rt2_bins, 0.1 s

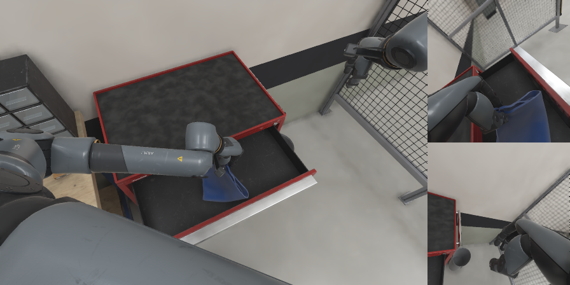R 644 -150 1282, 13 1 -99, 99 4 13, 26, tips 17 25 123, 25 68 124, 6 68 125, -14 68 121. L 444 94 1001, -10 7 -99, -79 60 12, 2, tips 19 -29 123, 24 -49 124, 6 -46 124, -13 -48 121. Camera 115 24 1663, 50 18 -84, 34 -94 0

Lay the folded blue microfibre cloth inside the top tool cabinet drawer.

0 128 128 128 128 128 128 185 128 128 128 128 128 128 128 128 128 128 128 128 136 123 120 128 128 128 254 128 128 128 128 128 128 128 128 128 128 128 128
